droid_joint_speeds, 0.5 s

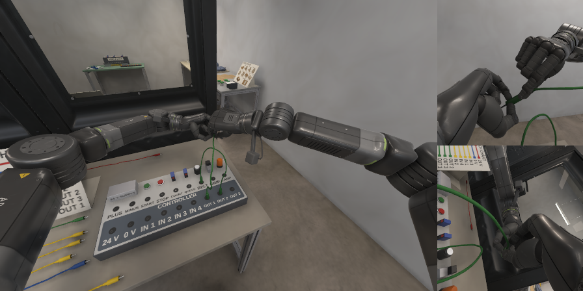R joints 95 39 -82 108 67 -32 -1, 536 14 1104, 58 28 -76, 15 89 44, 0, tips 15 38 125, 17 55 126, 6 44 65, -9 41 57, -21 39 53. L joints 96 26 -105 55 7 64 120, 563 12 1077, -39 -72 -57, -45 69 -56, 0, tips 17 -35 106, 19 -56 108, 6 -45 63, -10 -43 56, -22 -41 51. Torso joints 278. Base. Head 0 34. Camera 108 0 1382, 79 0 -61, 0 -100 0

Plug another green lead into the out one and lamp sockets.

[0.00, 0.00, 0.00, 0.00, 0.00, 0.00, 0.00, 1.00, 0.000, 0.000, 0.000, 0.000, 0.000, 0.000, 0.000, 0.002, -0.003, -0.002, 0.001, -0.001, -0.001, 0.002, -0.002, 0.02, -0.02, -0.01, -0.12, -0.02, 0.11, 0.04, 0.95, -0.001, 0.031, 0.012, -0.008, -0.036, 0.026, 0.000, 0.000, 0.000, 0.000, 0.000, 0.000, 0.000, 0.000, 0.000, 0.000, 0.000, 0.000, 0.000, 0.00, 0.00]
